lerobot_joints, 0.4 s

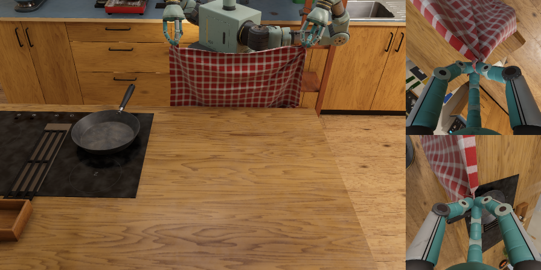R joints 129 16 -90 100 -93 83 -125, 441 77 327, 31 37 -87, 92 9 37, 0, tips 0 -8 147, 8 5 148, -1 7 145. L joints 90 137 -23 120 -110 153 145, 47 476 327, 47 0 -88, -80 -41 -43, 1, tips 0 12 144, 8 -2 145, -6 -1 146. Torso joints 368. Camera 1378 1223 980, -55 -57 -62, -72 69 1
{"right_j1.pos": 129.1, "right_j2.pos": 15.6, "right_j3.pos": -90.3, "right_j4.pos": 99.9, "right_j5.pos": -92.5, "right_j6.pos": 82.9, "right_j7.pos": -125.4, "right_grip.pos": 0, "right_thumb_x.pos": 0.0, "right_thumb_y.pos": -8.1, "right_thumb_z.pos": 146.7, "right_index_x.pos": 7.9, "right_index_y.pos": 4.6, "right_index_z.pos": 147.7, "right_middle_x.pos": -1.2, "right_middle_y.pos": 6.9, "right_middle_z.pos": 145.2, "left_j1.pos": 89.8, "left_j2.pos": 136.5, "left_j3.pos": -23.0, "left_j4.pos": 119.6, "left_j5.pos": -110.5, "left_j6.pos": 153.5, "left_j7.pos": 145.2, "left_grip.pos": 1, "left_thumb_x.pos": 0.0, "left_thumb_y.pos": 11.9, "left_thumb_z.pos": 144.4, "left_index_x.pos": 7.6, "left_index_y.pos": -2.1, "left_index_z.pos": 144.7, "left_middle_x.pos": -6.2, "left_middle_y.pos": -1.4, "left_middle_z.pos": 145.7, "t1.pos": 368.1}

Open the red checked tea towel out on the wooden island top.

{"right_j1.pos": 120.8, "right_j2.pos": 11.8, "right_j3.pos": -94.5, "right_j4.pos": 100.2, "right_j5.pos": -100.7, "right_j6.pos": 74.4, "right_j7.pos": -117.4, "right_grip.pos": 34, "right_thumb_x.pos": 0.0, "right_thumb_y.pos": 24.7, "right_thumb_z.pos": 121.5, "right_index_x.pos": -31.8, "right_index_y.pos": -18.5, "right_index_z.pos": 106.1, "right_middle_x.pos": 30.8, "right_middle_y.pos": -17.7, "right_middle_z.pos": 108.2, "left_j1.pos": 97.4, "left_j2.pos": 132.9, "left_j3.pos": -42.3, "left_j4.pos": 124.5, "left_j5.pos": -118.7, "left_j6.pos": 145.9, "left_j7.pos": 148.5, "left_grip.pos": 27, "left_thumb_x.pos": 0.0, "left_thumb_y.pos": -14.9, "left_thumb_z.pos": 125.7, "left_index_x.pos": -27.4, "left_index_y.pos": 16.2, "left_index_z.pos": 110.0, "left_middle_x.pos": 30.0, "left_middle_y.pos": 17.0, "left_middle_z.pos": 109.0, "t1.pos": 368.1}
